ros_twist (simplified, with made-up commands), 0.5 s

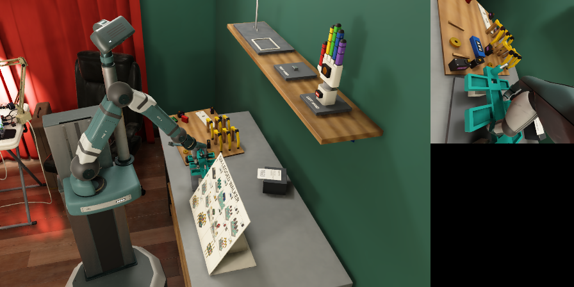R -4 541 96, 25 12 -96, -46 89 0, 32, tips 16 14 124, 15 78 125, 6 45 62. Base. Camera 1373 20 1258, -75 32 -58, 39 92 0

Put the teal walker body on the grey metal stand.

twist: {linear: {x: 0.008, y: -0.018, z: -0.010}, angular: {x: -0.03, y: 0.09, z: -0.13}}
gripper: {position: 0.017}
thumb: {thumb_x: -0.002, thumb_y: -0.002, thumb_z: 0.000}
index: {index_x: 0.000, index_y: 0.000, index_z: 0.000}
middle: {middle_x: 0.000, middle_y: 0.000, middle_z: 0.000}
cmd_vel: {linear: {x: 0.000, y: 0.000}, angular: {z: 0.000}}
